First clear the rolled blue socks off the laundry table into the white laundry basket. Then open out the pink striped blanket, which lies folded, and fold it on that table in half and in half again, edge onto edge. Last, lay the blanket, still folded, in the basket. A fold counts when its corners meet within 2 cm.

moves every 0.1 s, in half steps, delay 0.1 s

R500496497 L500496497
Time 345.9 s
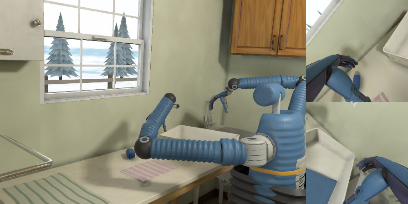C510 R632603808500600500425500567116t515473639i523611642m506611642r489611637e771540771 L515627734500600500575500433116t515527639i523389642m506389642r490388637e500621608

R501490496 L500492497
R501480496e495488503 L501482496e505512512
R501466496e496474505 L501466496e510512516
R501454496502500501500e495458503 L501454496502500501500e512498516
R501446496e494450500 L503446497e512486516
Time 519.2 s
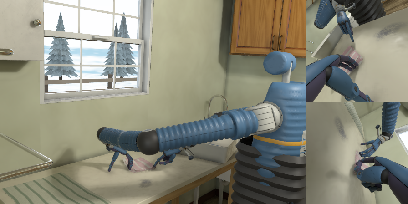C510 R531671679483590539402487486000t534590607i530618642m506531567r491529561e628613767 L460675667499600500409499459110t515521641i523396642m506396642r489395638e506599563

R488520508509500505500
R493510505505500504500
hold
hold
hold
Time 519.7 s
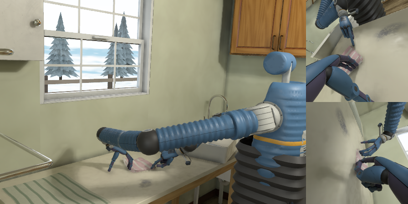C510 R528675681480587545402484486000t534590607i530618642m506531567r491529561e628615766 L460675668499600500409499459110t515521641i523396642m506396642r489395638e506599563

R498500509e496494499
R493502515 Lm500500499
R493504518
R495504515
R498504511 Lm500500501
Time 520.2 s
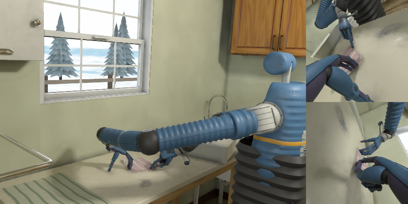C510 R526676684480587544402484486000t534590607i530618642m506531567r491529561e628614766 L460675667499600500409499459110t515521641i523396642m506396641r489395638e506599563

R500506506
hold
hold
hold
L506480500
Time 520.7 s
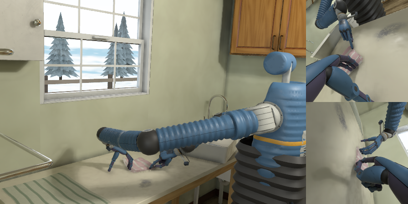C510 R525677685479587544402484486000t534590607i529619642m506531567r491529561e629614767 L461675667499600500409499459110t515521641i523396642m506396642r489395638e506599563

L511464502
R504500501 L530468505
L547484507
Ri501498500 L553494506
L547498507
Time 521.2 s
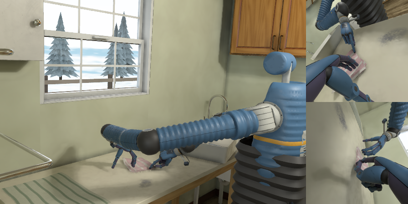C510 R526678685479587544402483486000t534590607i529619642m506531567r491529561e629614767 L467671668498600499409498459110t515521641i523396642m506396642r489395638e506597560

L533506505
L516512503e499504507
Ri501497501 L503512500
L497508497
Ri502496502 L491504495
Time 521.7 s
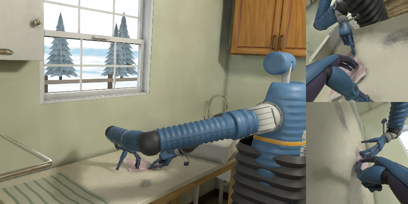C510 R525678685479587544402484486000t534590607i529619641m506531567r491529561e629615767 L472674669498600499409498459110t515521641i523396642m506396642r489395638e507598558

L487498494
L485496493
L487496491
L491496495
hold
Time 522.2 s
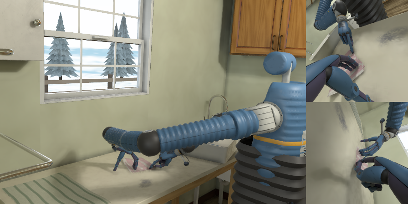C510 R525678685479587544402483486000t534590607i530619642m506531567r491529561e629615767 L468674667498600500409498459111t515521641i523396642m506395642r489395638e507598559

Ri501496502
Lm500501500
hold
Ri501495501 Lm500502499
hold
L503496503
Lm500499500
Lm500499501
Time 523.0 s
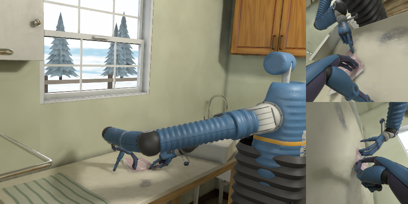C510 R525678685479587544402483486000t534590607i529618642m506531567r491529561e629615767 L468674668498600500409498459110t515521641i523396642m506397641r489395638e507598559

hold
hold
R503494500 L503488500
R503488500 L503482500
R507488498 L504478495
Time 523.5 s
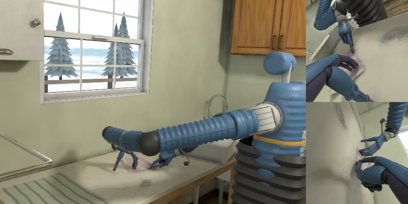C510 R525677685479587544402484486000t534590607i530617642m506531567r491529561e629614767 L468673668498600500409498459110t515521641i523396642m506396642r489395638e507598559

R510492498 L504480490
R510498498i500503499 L503482487
R507502498i499504499 L503486487
R506506500 L504490493
R503506500 L503494497
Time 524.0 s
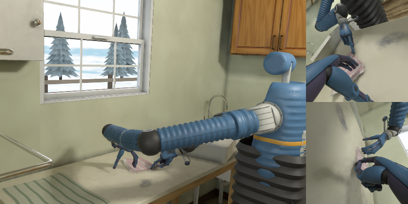C510 R527677685480587544402484486000t534590607i530617642m506531567r491529561e629614767 L468670665498600500409498459110t515521641i523396642m506396642r489395638e507597556

hold
hold
hold
Lt499504498i500488497m500488498r499488497
Lt500501499
Ri501499500 Li500488497m499488498r499488497
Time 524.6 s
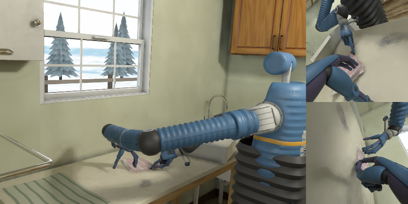C510 R527678685479587544402484486000t534590607i529619642m506531567r491529561e629615767 L468670665498600500409498459116t515522640i523390641m506390642r489389637e507597556

Li501489496m499492499r500493499
Li501491497m500494500r500495500
Ri502499500 Li501493498m500495500r500496500
Li500496499m500496500r500496500
Li500496499m500496500r500495499
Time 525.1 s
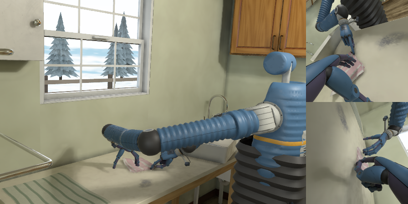C510 R527678685479587544402484486000t534590607i529619642m506531567r491529561e629615767 L468670665498600500409498459116t515522640i524375637m506378640r488378635e507597556

Li500496499m500496500r500495499
Ri500499501 Lt500501500m500496500r499496499
Lt500503499m500496500r499496500
Lm500496500
Lm500496500r500499500
R503496503 L504500501t500502500m500496500
R503490503i500499500 L507506501t499502499m500498500
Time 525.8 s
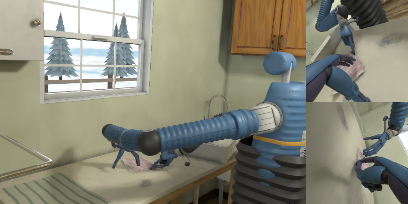C510 R527678685479587544402484486000t534590607i530618642m506531567r491529561e629615767 L468670665498600500409498459116t515525639i524370635m506369640r487370634e507597556

R502488501 L507510501t499500500
R499492504i499500500e494492498 L507512501t500496501
R500500506 L506508502
R502504504 L504502501t501500500
R503506500 Lt500506498
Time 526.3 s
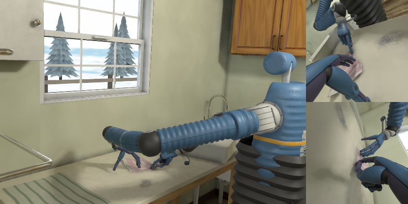C510 R526677686480587545402484486000t534590607i530618642m506531567r491529561e629614768 L469673665498600499409498459116t514523640i524370635m506367640r487370634e507598556

hold
Lt499502499
Ri502499500 Lt500496502
hold
L503498500t500498501
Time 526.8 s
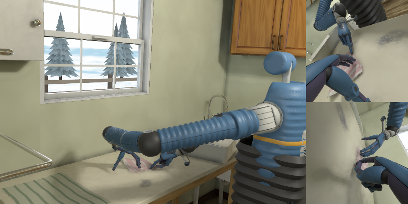C510 R526678685479587544402484486000t534590607i528619642m506531567r491529561e629615767 L469673665498600500409498459116t514527638i524370635m506367640r487370634e507598556

L501502498t500497501
L498506499
Ri502499501 L497508497
L494506498t501500500
L491500495t500501499
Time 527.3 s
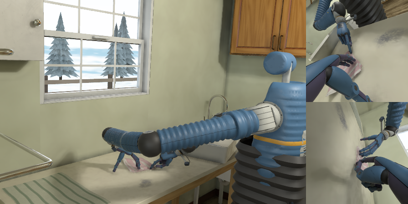C510 R526678686479587544402483486000t534590607i529619642m506531567r491529561e629615767 L468675665498600500409498459116t515522641i524370635m506367640r487370634e508599557

Ri503498500 L488498492t500502499
L488498492t500503499
L488496495t499505498
Ri502498501 L494496498t500503499
L498496499t500499500e496498510
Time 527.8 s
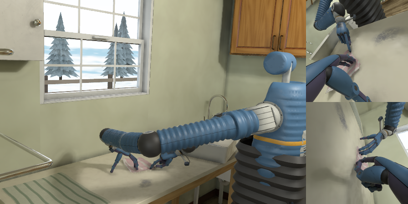C510 R526678686479587544402483486000t534590607i530619641m506531567r491529561e629615767 L465676663499600500409499459116t515525639i524370635m506365639r487370634e507599557

Lt500499500e496498510
Ri502497501
Lt499504499
Lt499505498
L503496500t500502499
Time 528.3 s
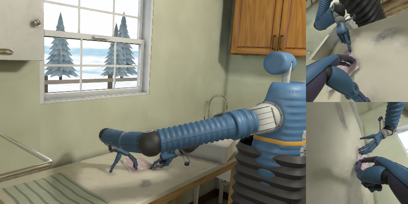C510 R526678686479587544402483486000t534590607i530619642m506531567r491529561e629615767 L465676663499600500409499459116t514526638i524370635m506365639r487370634e507598558

L503494497t501495502
Ri501497502 L500494497t500497501
Ri501496502 L495496496t500501500
L495496496t500502499
L495496496t500501500
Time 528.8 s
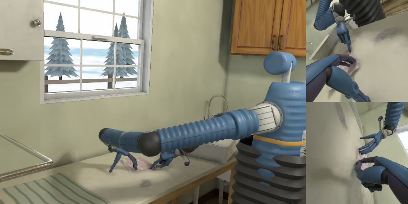C510 R526678685479587544402483486000t534590607i530619642m506531567r491529561e629615767 L464675663498600500409498459116t514527638i524370635m505366640r487370634e507598557

L495496496t500496502
Ri501496501 L498496496t500498501
Lt501495502
Ri501496500
hold
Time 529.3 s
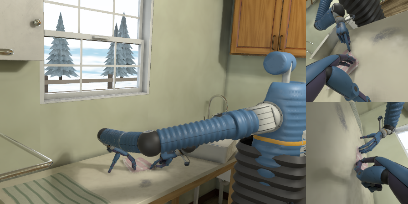C510 R526678685479587544402483486000t534590607i530618642m506531567r491529561e629615767 L463675662498600500409498459116t514525639i524370635m505366640r487370634e507598557

Lt500499500
R504500501
Ri501496502 L503488500t500492502i499521507m501526502r502521504
L503464500t500483501i499525507m501529502r502524504
L499442507500500500500t500481502i499524505m500527501r502523502
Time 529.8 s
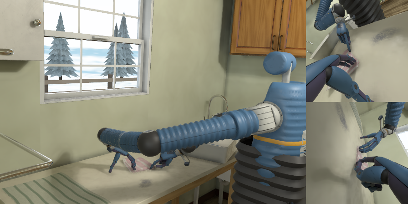C510 R526678686479587544402483486000t534590607i530619641m506531567r491529561e630615767 L463674662498600500409498459116t515518641i524381640m506381642r488382637e507598557

L489436531504500493500t500486500i500514501m500513500r501513500
L480450557505500485500i500511500m500510500r500510500e486500575
Ri501496502 L472474581507500480500i500511500m500510500r500510500e485510609
L464492596510500477500i500511500m500511500r500511500e490522637
L463502600511500475500t499508502i500511500m500511500r500511500e497530659
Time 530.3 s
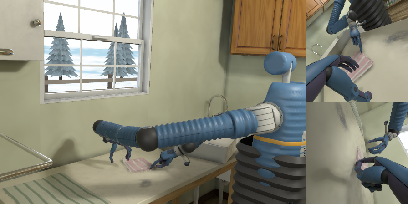C510 R526678686479587544402483486000t534590607i530619642m506531567r491529561e630615768 L458663675510599504409511459079t515500642i523407642m506406642r489405637e505596569

L464502596511500475500t500512500i500511500m500511500r500511500e508524671
Ri501496501 L472502579509500481500i500505500m500510500r500505500
L478500565507500485500i500505500m500505500r500505500
L481498555508500488500t500498501i500501500m500499500r500504500
L488498545505500491500t500488502i499506500m500501500
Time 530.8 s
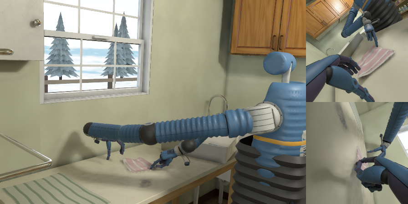C510 R526678686479587544402483486000t534590607i530618642m506531567r491529561e629615768 L450664697530595513414533461078t515512642i523419642m506420642r490417637e506601607

L496498526501500496500t500497498i500502500r500501500
Lt500496498i500501500r500501500e543486622
L507494498499500502500t500496499e528492575
Lt500491501e521496555
R503500500 Lt500497501i500502500m500502500
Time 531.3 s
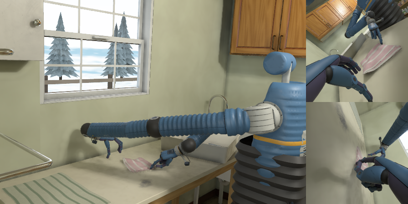C510 R526678686479587544402483486000t534590607i530618642m506531567r491529561e629615767 L447664703534593515415537462068t515504642i523421642m506421642r490420637e514599634

L512494495t500489503i499508499m500504500e503502505
Lt500499500i500499500m500500501
Lt500499500i500499500m500499500
Lt500501499i501495501m500498500
Lt500501499i500497500m500497499r500498500
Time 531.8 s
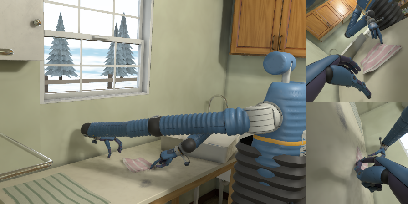C510 R526678686479587544402483486000t534590607i530618642m506531567r491529561e629615767 L447665703533593515415536462061t515498643i523423642m506422642r490420637e515598638

R505494497 L515494489499500504500t500504499i500494500m500494500r500495500
R508488494 L519490482498500509500t500508499i500491500m500491500r500491500
R508482491i500497501 L516488469498500509500t500510498i500489500m500490500r500490500
R509470492i499500500 L518486470495500512500t500510501i500489500m500489500r500489500
R508454499i499503499e492476503 L521484463491500519500t500511499i500489500m500489500r500489500
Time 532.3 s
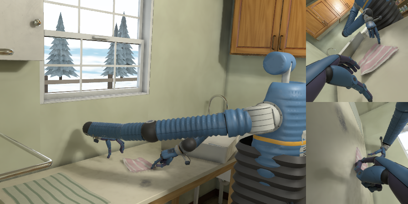C510 R527675684480587545402484486000t534590607i530615643m506531567r491529561e629614767 L449664699528595512413531461080t515506642i523411642m506411642r490410637e508600617

R506446505497498497500e493466508 L526482451489500528500t500509499i500492500m500492500r500492500
R504446511492496491500i500503499 L529482445488500529500t500508498
R506454518488492484500 L526482446488500529500
R506468521483488477500 L522490453488500529500r500499500
R504478522480486475500 L519502463490500523500
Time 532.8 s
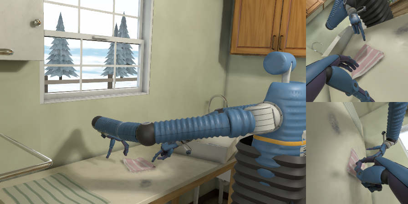C510 R529664686485591538402491483000t534590607i530618642m506531567r491529561e630606771 L453661686503600501409503460100t515517642i523401642m506401642r489401637e504596587

R503482524478486473500 L514524472494500513500t500499499
R503482524478486473500e513474519 L507540482
R505482525478486473500 L502544491
R505482525478486473500 L503534497
R505484525480488475500 L504516498
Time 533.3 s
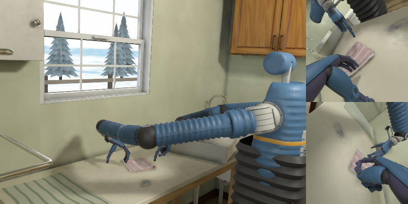C510 R530661691503598522405509471000t534590607i530618642m506531567r491529561e635600778 L454669681495600497409494459099t515516641i523401642m506401642r489400637e504597578

R503484521481490479500
R504488514486492485500
R503492508491494489500
L503496500
hold
